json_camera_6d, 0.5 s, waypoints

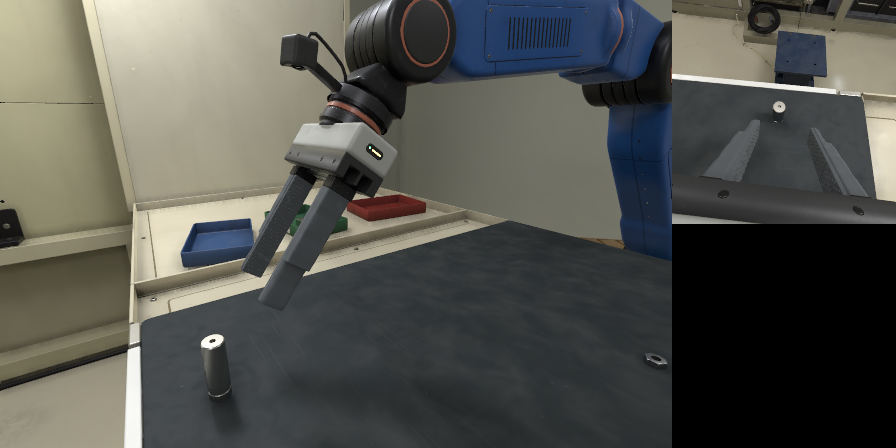R -72 54 325, -49 87 0, -46 -26 85, 66. Camera 970, -2 -95 -30
{"arm": {"position": [-0.072, 0.054, 0.325], "rotation": [-0.738, -0.421, -0.528, -0.461, -0.257, 0.849], "gripper": 0.066}}

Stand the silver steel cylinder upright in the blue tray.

{"arm": {"position": [-0.109, 0.124, 0.312], "rotation": [-0.736, -0.423, -0.528, -0.463, -0.255, 0.849], "gripper": 0.066}}
